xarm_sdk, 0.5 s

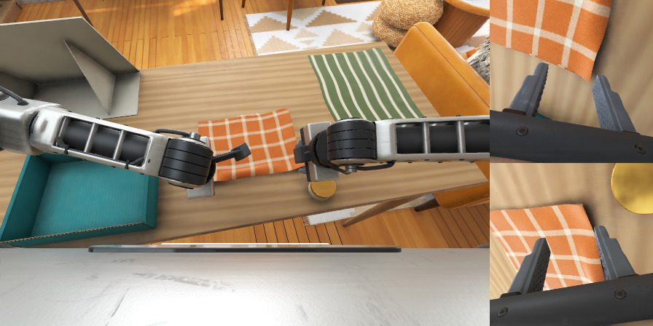R 350 -140 66, 38 7 -92, -91 -12 -39, 49. L 315 93 66, 37 6 -93, -92 -10 -38, 49. Base. Head 0 63. Camera 103 0 523, 45 0 -89, 0 -100 0
right.set_servo_cartesian([350.1, -139.8, 66.0, -157.3, 0.9, -81.9])
right.set_gripper_position(382)
left.set_servo_cartesian([315.5, 93.2, 65.6, -157.7, 1.2, -83.2])
left.set_gripper_position(382)
base.move(0.0, 0.0, 0.0)
head.move(0.0, 63.0)

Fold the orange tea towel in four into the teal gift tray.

right.set_servo_cartesian([343.5, -132.7, 77.9, -165.5, 4.0, -99.2])
left.set_servo_cartesian([375.9, 96.8, 77.0, -165.7, 4.2, -100.8])
head.move(0.1, 63.0)
